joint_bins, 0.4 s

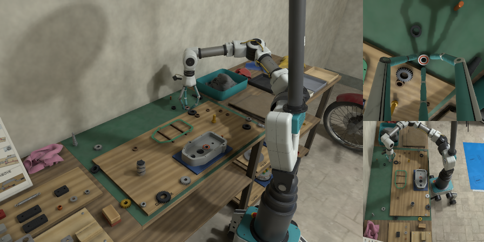R joints 124 44 -116 82 -74 81 -42, 649 -225 20, 0 0 -100, -24 -97 0, 42, tips 0 -27 200, 24 14 200, -24 13 199. Torso joints 184. Base. Camera -42 1008 872, 42 -71 -56, -85 -53 3

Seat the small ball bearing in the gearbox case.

127 128 128 127 128 128 128 62 128 128 128 128 128 128 128 128 128 128 128 128 128
